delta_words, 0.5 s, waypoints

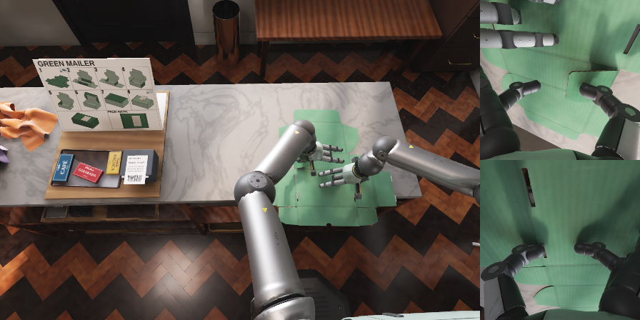R 431 1087 386, 2 99 10, -100 2 -1, 39, tips 0 -30 129, 23 103 128, 0 27 130, -23 102 129. L 301 1045 459, 37 92 10, -93 37 3, 53, tips 0 36 132, 23 -102 129, 0 -34 134, -23 -102 129. Base. Camera 1940, 1 92 40, 100 -1 0

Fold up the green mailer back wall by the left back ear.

R left 16 up 18 near 45 tipaway 4 ccw 1 tipright 2 open 9t500500501i500499502m500507504r500500500 L left 20 up 22 away 5 tipaway 7 cw 1 tipleft 5 close 12t500494497i500500500m500506497r500500500
